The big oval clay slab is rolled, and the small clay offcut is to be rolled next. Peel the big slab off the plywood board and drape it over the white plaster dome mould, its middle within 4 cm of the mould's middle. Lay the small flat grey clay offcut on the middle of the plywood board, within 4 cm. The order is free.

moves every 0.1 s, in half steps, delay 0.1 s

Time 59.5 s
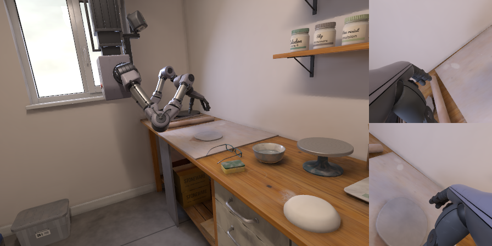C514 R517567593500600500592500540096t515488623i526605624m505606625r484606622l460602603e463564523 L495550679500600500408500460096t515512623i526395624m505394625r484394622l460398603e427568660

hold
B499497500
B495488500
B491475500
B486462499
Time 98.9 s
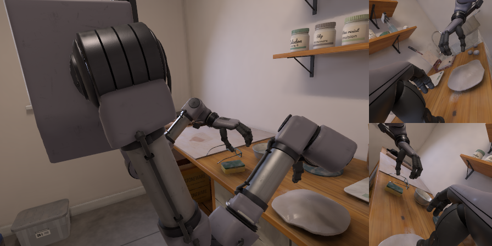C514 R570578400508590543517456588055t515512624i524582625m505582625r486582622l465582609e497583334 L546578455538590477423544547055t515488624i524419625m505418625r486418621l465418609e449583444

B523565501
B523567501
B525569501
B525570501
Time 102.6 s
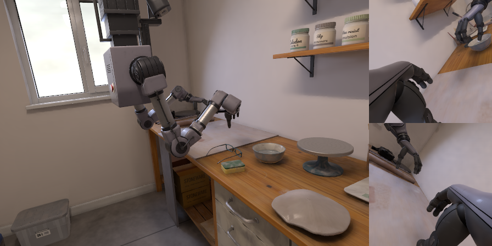C514 R556578546508590543516456588055t515512624i524582625m505582625r486582622l465582609e484583479 L527575623534593484412538528092t515507624i525400626m505400625r484400622l461403606e425577612

L481490606499472512500t500504499i501495499r500495500l499496498
L480492604500472510500
L482492604500472510500
L482494604502472511500
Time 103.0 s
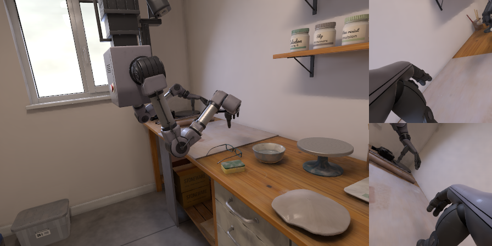C514 R556578546508590543516456588055t515512624i524582625m505582625r486582622l465582609e484583479 L523574646530595490405530509096t515512623i526396625m505394625r484393622l460399604e418569627

L482494604502470511500
L482496604500470510500
L482496604499472512500
L482498604499472512500
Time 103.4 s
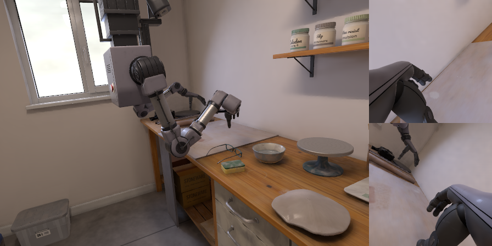C514 R556578546508590543516456588055t515512624i524582625m505582625r486582622l465582609e484583479 L519573668523597495403523489096t515512623i526396625m505394625r484393622l460398603e418561636

L482498604502472511500
L482500604502472511500
L484502605502472511500
L484502603499472512500
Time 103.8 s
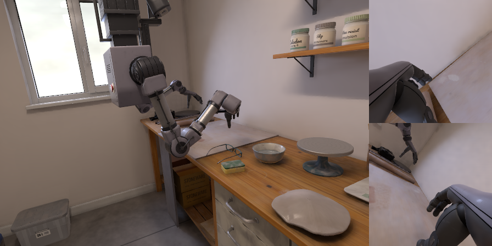C514 R556578546508590543516456588055t515512624i524582625m505582625r486582622l465582609e484583479 L515572690516599498406515469096t515512623i526396625m505394625r484393622l460398603e423555641

L482504604499472512500
L482506603502472511500
L485508599502474511500
L487508587502476511500
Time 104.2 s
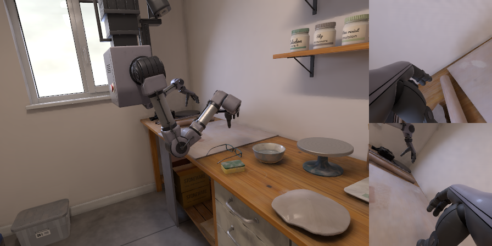C514 R556578546508590543516456588055t515512624i524582625m505582625r486582622l465582609e484583479 L511573712509600500413507451096t515512623i526396625m505394625r484393622l460398603e435548644

L490508574502480509500
L492510558503484507500
L495508542503488507500
L498506528501492504500
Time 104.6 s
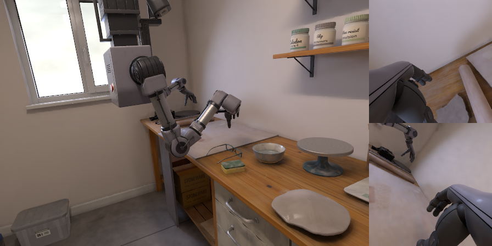C514 R556578546508590543516456588055t515512624i524582625m505582625r486582622l465582609e484583479 L508575727503600500421503439096t515512623i526396625m505394625r484393622l460398603e445540646

L499502514
hold
hold
L502502498
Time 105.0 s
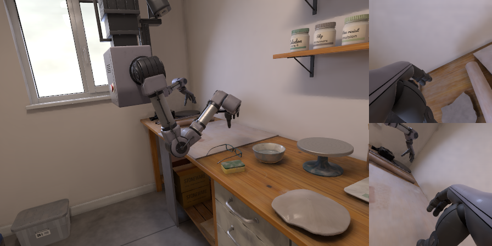C514 R556578546508590543516456588055t515512624i524582625m505582625r486582622l465582609e484583479 L508575730502600501422502437096t515512623i526396625m505394625r484393622l460398603e447538646

hold
L501500496 B501501500
L498500489 B503503500
L497500483 B505506500
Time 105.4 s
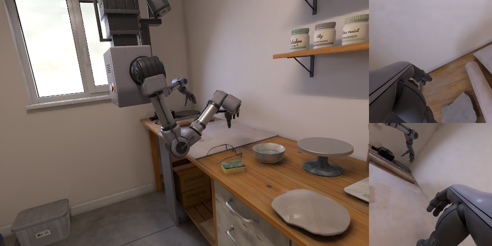C514 R556578546508590543516456588055t515512624i524582625m505582625r486582622l465582609e484583480 L508575729502600501422502437096t515512623i526396625m505394625r484393622l460398603e446540647

L496500479 B506509500
L495500476 B507511500
L493500474 B508512500
L496500472 B508512500
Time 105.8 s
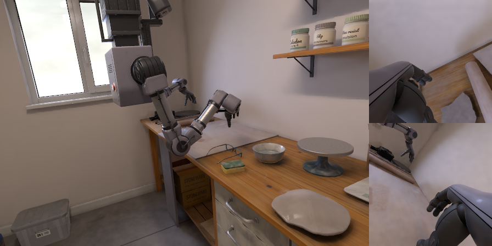C514 R557578551508590543516456588055t515512624i524582625m505582625r486582622l465582609e485583485 L508575729502600501422502437096t515512623i526396625m505394625r484393622l460398603e441545650

L497498475 B508511500
L495500474 B507510500
L496502479 B506508500
L497502487 B504506500
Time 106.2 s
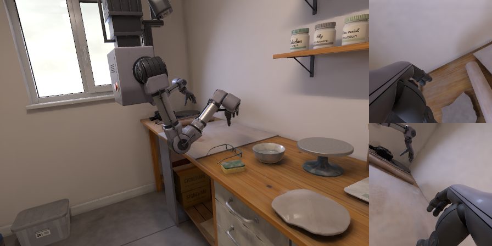C514 R558578557508590543516456588055t515512624i524582625m505582625r486582622l465582609e486583490 L508575730502600501422502437096t515512623i526396625m505394625r484393622l460398603e438549654

L500500492 B503503500
hold
hold
hold
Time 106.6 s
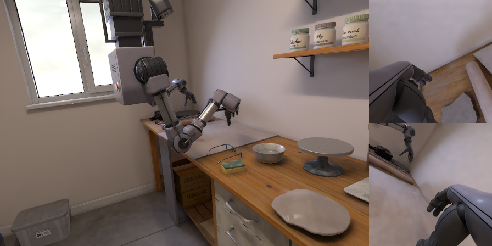C514 R559578558508590543516456588055t515512624i524582625m505582625r486582622l465582609e486583491 L508575730502600501422502437096t515512623i526396625m505394625r484393622l460398603e437549655

hold
hold
L502530500
L502562502
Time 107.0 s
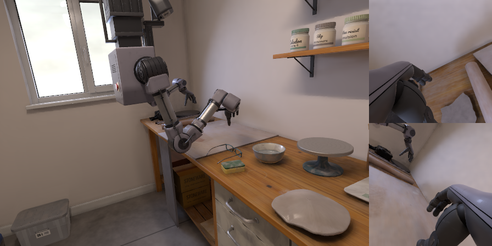C514 R559578558508590543516456588055t515512624i524582625m505582625r486582622l465582609e486583491 L508575730502600501422502437096t515512623i526396625m505394625r484393622l460398603e437550655

L502590502
L501600504
L502606502
L502604500
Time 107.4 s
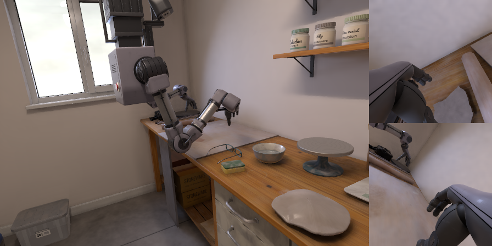C514 R559578558508590543516456588055t515512624i524582625m505582625r486582622l465582609e486583491 L509595730502600500422502437096t515512623i526396625m505394625r484393622l460398603e440554651

L502590500502500500500
L500572502
L500550500
L500534500
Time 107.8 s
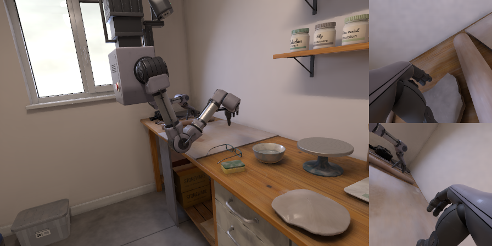C514 R559578558508590543516456588055t515512624i524582625m505582625r486582622l465582609e486583491 L509612730502600501422502437096t515512623i526396625m505394625r484393622l460398603e445554649

L500518500
hold
hold
hold
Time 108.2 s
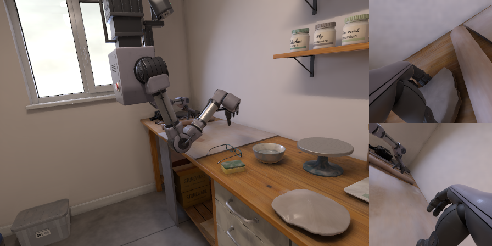C514 R559578558508590543516456588055t515512624i524582625m505582625r486582622l465582609e486583491 L509615730502600501422502437096t515512623i526396625m505394625r484393622l460398603e446554648

hold
Lt500498501i500501501m500502500r500502500l500501501
Lt500495501i500505500m500505500r500505500l501503502
Lr500505500
Lt500493501i500505500m500505500r500505500l501503501
Lt500492502i499506500m500505500r500505500l501504502
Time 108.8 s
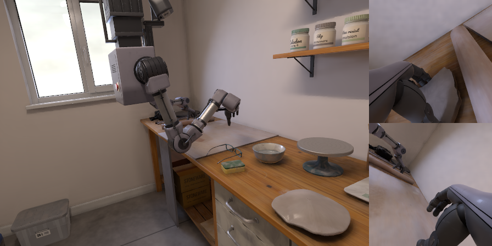C514 R559578558508590543516456588055t515512624i524582625m505582625r486582622l465582609e486583491 L509615730501600501422502437096t515512622i525401625m505399625r484398621l461403606e446554648

Lt500495502i499506500m500505500r501506500l501505502
Lt500497502i499507500m500505500r501506500l501505502
Li500502501m500505500r501507501l501503501
Lm500505500r501507501l501502501
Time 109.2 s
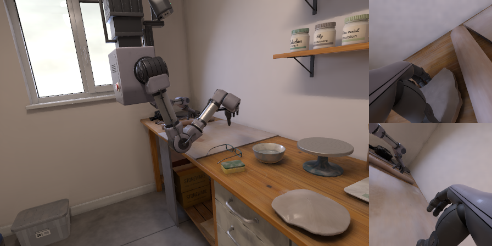C514 R559578558508590543516456588055t515512624i524582625m505582625r486582622l465582609e486583491 L509615731501600501422502437094t515512623i525404625m505404625r485402621l463409608e446554648

Lt500498500m500505500l501504501
Lt500499500m500505500r500501500l502507501
Lm500505500l501507501
Li500499500m500505500l501505500
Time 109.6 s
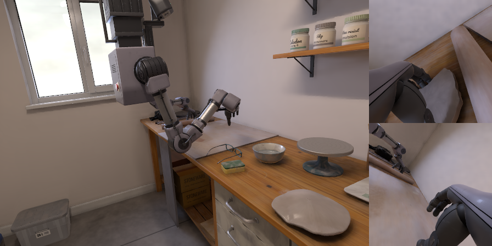C514 R559578558508590543516456588055t515512624i524582625m505582625r486582622l465582609e486583491 L509615731502600501422502437094t515514622i525404626m505405625r485402621l464417610e446554648

Ll501504500
L500496500l501504500
L500490500l501504500
L500482500m500505500l501504500
L500472500t500498501m500505500l501504500
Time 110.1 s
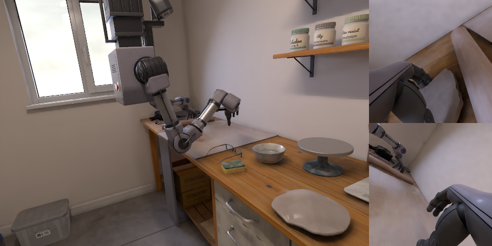C514 R559578558508590543516456588055t515512624i524582625m505582625r486582622l465582609e486583491 L509614730502600501422502437094t515514622i525403626m505407625r485402621l466423610e445554648

L502462500l501504500
L502452502m500505500l501504500
L500444502m500505500l501504500
L498444502m500505500l501504500
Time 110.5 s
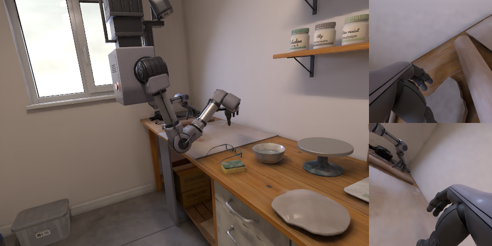C514 R559578558508590543516456588055t515512624i524582625m505582625r486582622l465582609e486583491 L509604731502600502422502437090t515513623i525403626m505412625r485403621l467428610e442554650

L500454500m500505500l501505500
L502464500m500505500l501505500
L500480500m500505500l501505500
Lm500505500l501506500
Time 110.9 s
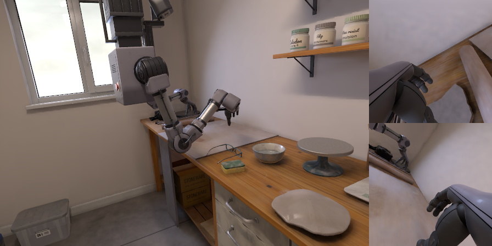C514 R559578558508590543516456588055t515512624i524582625m505582625r486582622l465582609e486583491 L509596731502600501422502437087t515512623i525403626m505418625r485403621l468434610e440554651

Lm500505500l501506500
Lm500505500l501506500
Lm500505500l501506500
Lm500505500l501506500
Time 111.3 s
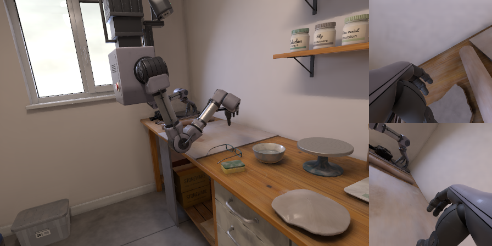C514 R559578558508590543516456588055t515512624i524582625m505582625r486582622l465582609e486583491 L509597731502600501422502437083t515512623i525403626m505424625r485403621l470442610e440554651

L500500498m500505500l501506500
Lm500505500
Lm500505500
Lm500505500
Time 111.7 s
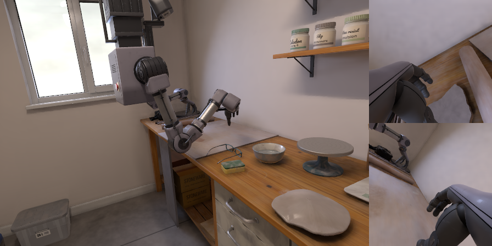C514 R559578558508590543516456588055t515512624i524582625m505582625r486582622l465582609e486583491 L509597730502600501422502437080t515512623i525403626m505431625r485403621l471447610e440554651

Lm500505500
Lm500505500
Lm500505500
Lm500505500
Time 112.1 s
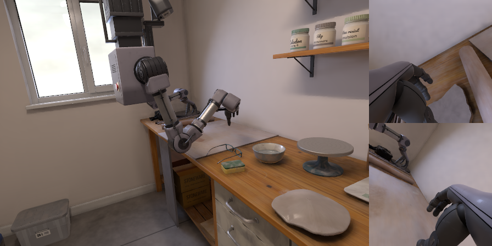C514 R559578558508590543516456588055t515512624i524582625m505582625r486582622l465582609e486583491 L509597730502600501422502437077t515512623i525403626m505437625r485403621l471448610e440554651

Lm500505500
Lm500505500
Lm500505500
Lm500505500
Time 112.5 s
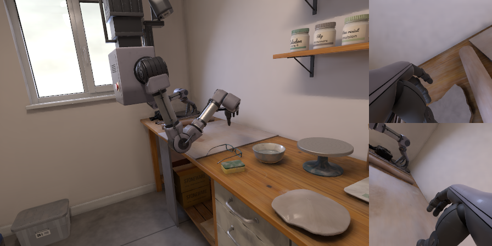C514 R559578558508590543516456588055t515512624i524582625m505582625r486582622l465582609e486583491 L509597730502600501422502437074t515512623i525403626m505444626r485403621l471448610e440554651

Lm500506500
Lt500489503i500503501m500501499r500502500l497484500
Lt500477504i499510501m500503498r500503501l496482500
Lt500495501i500502500m500502500r500504500l501504499
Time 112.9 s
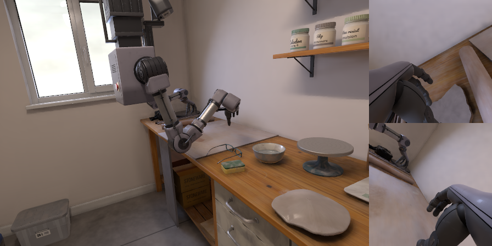C514 R559578558508590543516456588055t515512624i524582625m505582625r486582622l465582609e486583491 L509597730502600501422502437059t515501626i525407626m505448624r485405622l468435610e440554651

Lt500502499i500500499r500505500l502507499
Lt500505498i500500499r500505500l501506499
Lr500505500l501503500
Lt500498499i500504500r500505500l501504500
